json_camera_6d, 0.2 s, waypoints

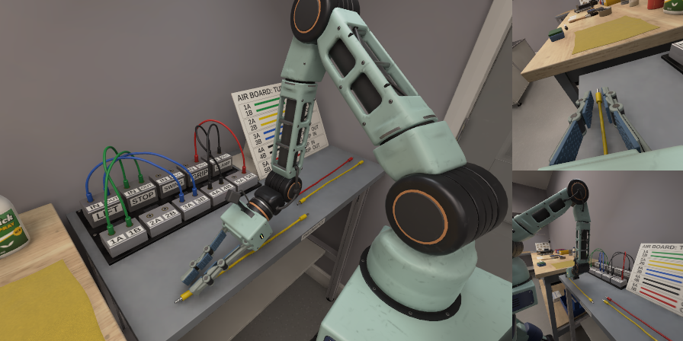R -123 222 561, -67 67 -32, -69 -40 60, 20. Base. Camera 518, 4 -85 -52
{"arm": {"position": [-0.123, 0.222, 0.561], "rotation": [-0.276, -0.627, -0.728, -0.691, -0.397, 0.604], "gripper": 0.020}, "base": [0.000, 0.000, 0.000]}

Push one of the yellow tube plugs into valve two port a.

{"arm": {"position": [-0.127, 0.230, 0.561], "rotation": [-0.278, -0.625, -0.729, -0.690, -0.399, 0.604], "gripper": 0.020}, "base": [0.000, 0.000, 0.000]}
